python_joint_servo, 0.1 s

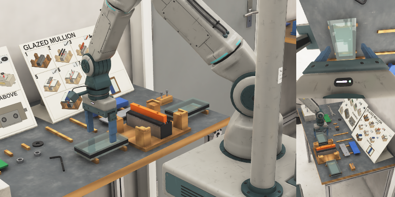R joints -35 39 -22 111 24 34 -94, 512 145 913, 0 0 -100, 100 2 0, 100. Torso joints 580. Base. Camera -609 947 1558, 70 -62 -36, -67 -74 -3
arm.servo_j([-0.606, 0.675, -0.376, 1.943, 0.417, 0.600, -1.634])
arm.gripper.move(0.100)
torso.move(0.580)
base.move(0.000, 0.000, 0.000)

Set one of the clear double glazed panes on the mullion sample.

arm.servo_j([-0.601, 0.680, -0.368, 1.952, 0.422, 0.584, -1.639])
